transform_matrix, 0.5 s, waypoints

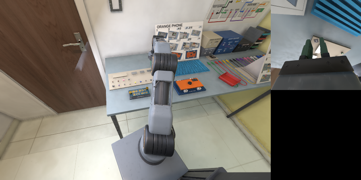R 545 -316 46, 0 0 -100, -95 -32 0, 24. Base. Head -27 51. Camera 8 131 545, 56 -29 -77, -46 -89 0
matrix: 0.319 -0.948 0.001 0.545 -0.948 -0.319 -0.003 -0.316 0.003 0.000 -1.000 0.046; gripper: 0.024
base: 0.000 0.000 0.000
head: -0.478 0.882

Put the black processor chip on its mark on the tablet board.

matrix: 0.351 -0.936 0.008 0.547 -0.936 -0.351 -0.016 -0.316 0.018 -0.002 -1.000 0.020
head: -0.476 0.880
